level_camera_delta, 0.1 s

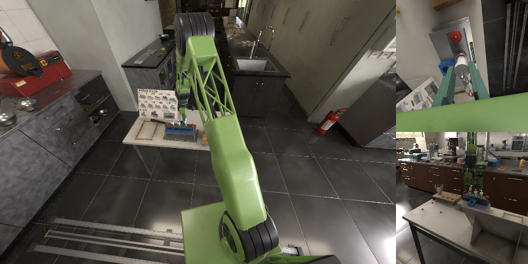R -110 715 833, 0 100 -1, -10 -1 -100, 28. Base. Camera 938, 0 72 69, 100 0 0

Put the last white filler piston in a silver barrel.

R498505501499500499488 B500500500
